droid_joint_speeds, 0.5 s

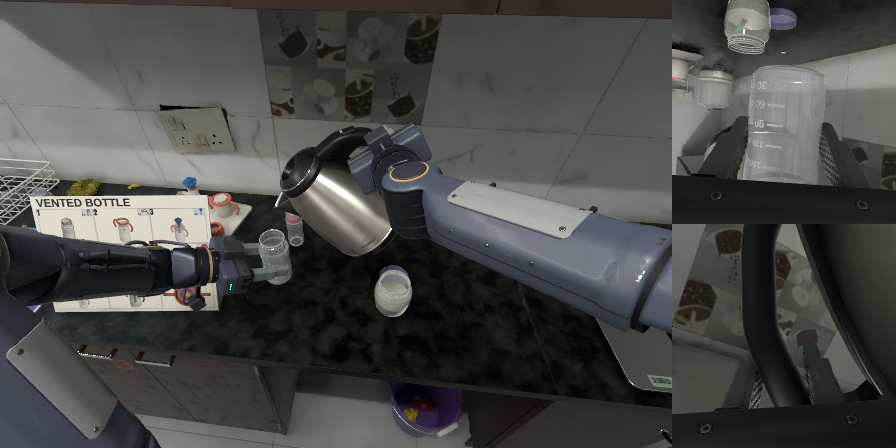R joints -47 17 -10 103 67 -29 -104, 566 5 465, 96 22 -18, -28 83 -49, 31. L joints 8 16 -17 120 -105 -56 41, 464 183 240, 53 -76 -38, 82 57 0, 56. Torso joints 579. Base. Head 7 43. Camera 56 11 738, 72 9 -68, 12 -99 0

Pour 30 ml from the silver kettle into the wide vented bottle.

[-0.01, 0.00, -0.02, 0.01, -0.03, 0.00, -0.12, 0.99, 0.00, 0.00, 0.00, 0.00, 0.00, 0.00, 0.00, 0.58, 0.000, 0.000, 0.000, 0.000, 0.00, 0.00]
